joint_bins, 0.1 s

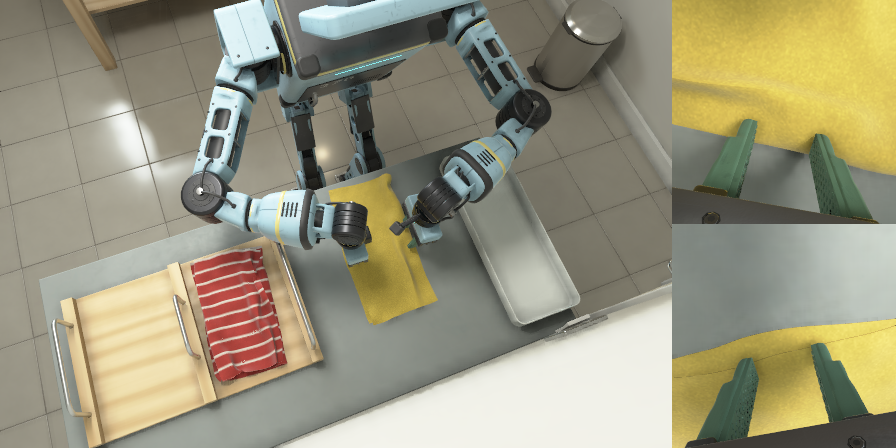R joints 103 38 -75 102 -97 93 -24, 509 -158 26, 1 10 -100, -100 7 0, 43. L joints 109 13 -83 85 86 -87 -23, 519 -10 28, -1 -14 -99, -100 6 0, 42. Torso joints 408. Base. Camera 827 -370 1205, -32 16 -94, 35 93 4

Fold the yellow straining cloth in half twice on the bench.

128 128 128 128 128 128 128 99 128 128 128 128 128 128 128 98 128 128 128 128
